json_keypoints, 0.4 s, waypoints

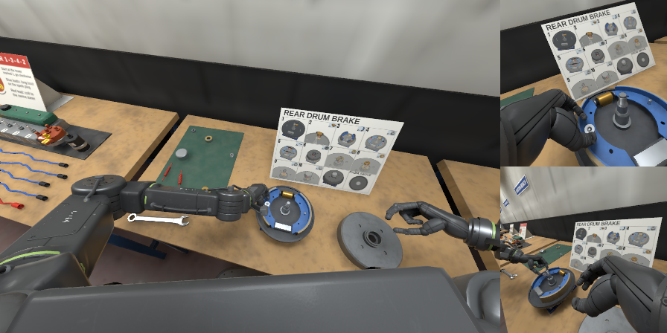R 233 -372 221, -5 76 -64, 100 7 0, 19, tips 12 23 104, 20 55 105, 6 55 105, -8 33 56, -18 33 50. L 360 -75 95, -13 -43 -90, -95 30 -1, 14, tips 13 -21 104, 13 -58 105, 5 -36 62, -8 -34 56, -18 -33 50. Base. Head -3 54. Camera 124 -5 643, 58 -3 -81, -5 -100 0
{"right": {"points": [239.4, -463.8, 297.8, 213.4, -373.3, 220.8, 252.7, -370.7, 220.7], "thumb": [12.2, 23.0, 104.1], "index": [19.6, 54.7, 104.9], "middle": [5.7, 55.2, 105.3], "ring": [-8.5, 33.5, 55.8], "little": [-18.1, 33.1, 50.1]}, "left": {"points": [375.1, -24.3, 202.4, 343.7, -70.4, 94.8, 375.8, -80.5, 95.0], "thumb": [13.0, -20.8, 104.3], "index": [12.6, -57.7, 105.1], "middle": [5.4, -36.2, 61.9], "ring": [-8.2, -33.8, 55.5], "little": [-17.9, -32.8, 50.2]}, "base": [0.0, 0.0, 0.000], "head": [-0.050, 0.950]}

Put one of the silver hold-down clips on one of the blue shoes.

{"right": {"points": [239.4, -463.9, 297.7, 213.3, -373.4, 220.7, 252.8, -370.8, 220.7], "thumb": [12.2, 22.3, 104.1], "index": [19.3, 54.5, 104.8], "ring": [-8.5, 33.9, 55.5], "little": [-17.8, 32.7, 49.8]}, "left": {"points": [368.8, -47.2, 213.9, 344.2, -70.2, 97.5, 376.4, -80.3, 97.5], "thumb": [13.0, -20.3, 104.3], "index": [12.4, -57.5, 105.1], "middle": [5.3, -36.4, 62.0], "ring": [-8.3, -34.1, 55.3], "little": [-17.7, -32.8, 50.5]}}
